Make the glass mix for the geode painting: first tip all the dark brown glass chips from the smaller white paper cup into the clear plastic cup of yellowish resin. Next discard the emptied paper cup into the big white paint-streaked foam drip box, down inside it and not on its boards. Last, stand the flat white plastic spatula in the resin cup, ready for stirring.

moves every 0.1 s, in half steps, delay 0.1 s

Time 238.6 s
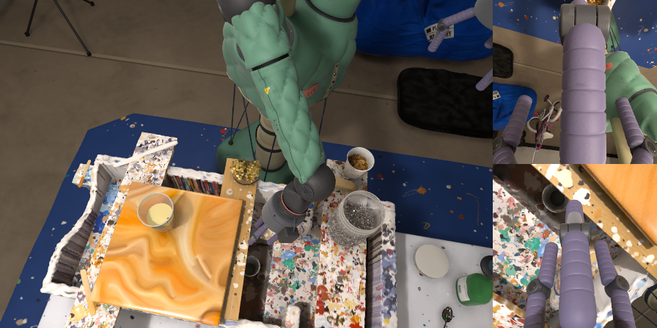C563 R509701307463591483413473540045e501598382 L593608355500600501418500442102e597554442

R413430602513484483500
R407428608513484483500
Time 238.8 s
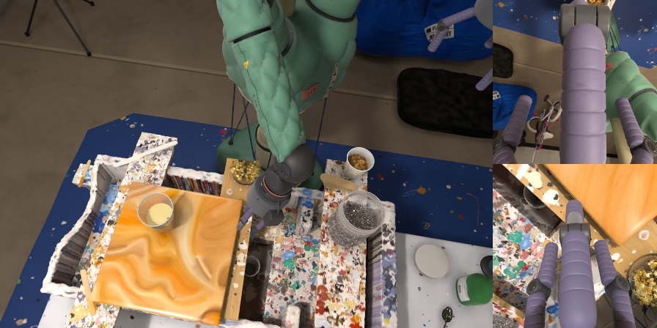C563 R502696315469594484410476535045e495591390 L593608355500600501418500442102e597554442

R403428613514482482500
R402438615514482482500
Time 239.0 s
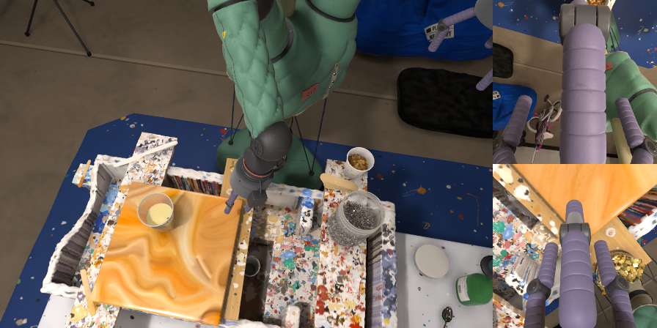C563 R494690324474596485407480530045e489584400 L593608355500600501418500442102e597554442

R399462617514484482500
R397488621513484483500
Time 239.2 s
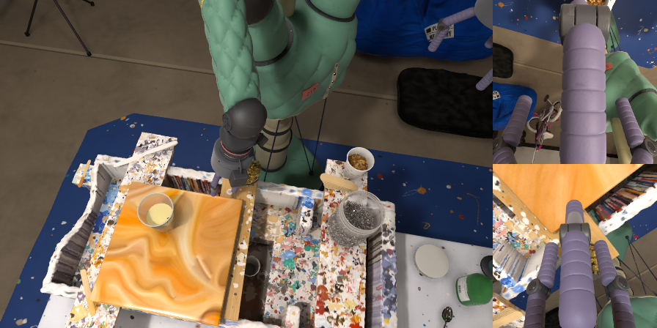C563 R486685333481597488404484524045e485577410 L593608355500600501418500442102e597554442

R395512622513486483500
R395524622511486484500e511472545
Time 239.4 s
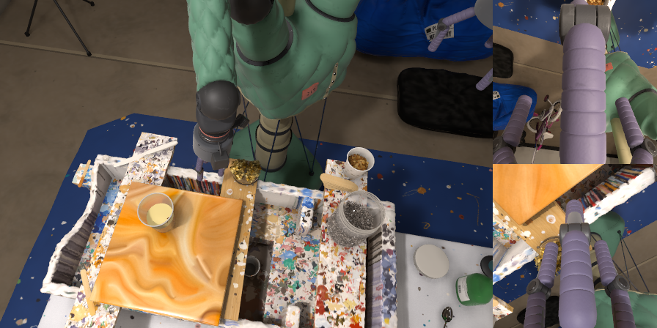C563 R477684343486599490402488519045e483573418 L593608355500600501418500442102e597554442

R394532621511486484500e515482521
R395534620510486486500
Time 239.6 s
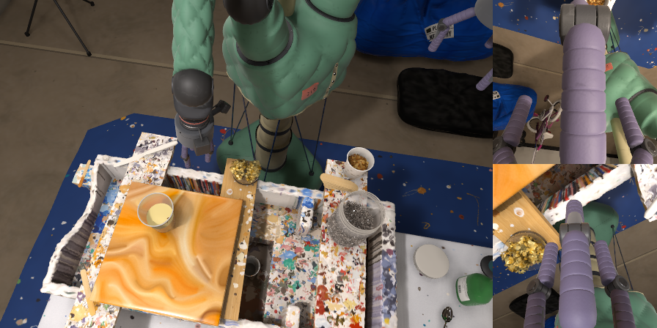C563 R470686351491599492402492516045e484570423 L593608355500600501418500442102e597554442

R396540617510486486500
R405546609508488490500
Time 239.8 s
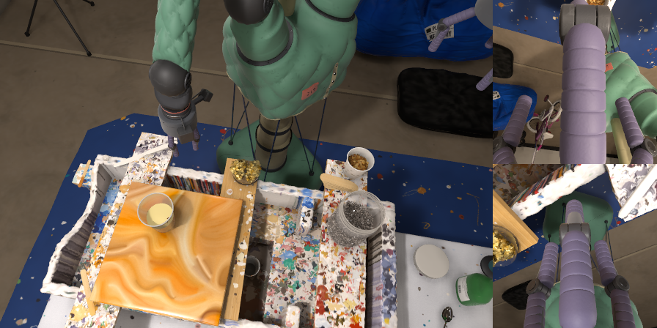C563 R460690363497600495401497510045e486569424 L593608355500600501418500442102e597554442

R422548586506492494500
R445542563
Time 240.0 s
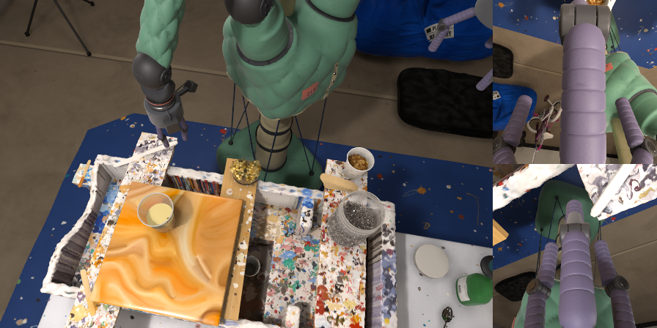C563 R452694371500600497400501507045e485568422 L593608355500600500418500442102e597554442

R468526536
hold
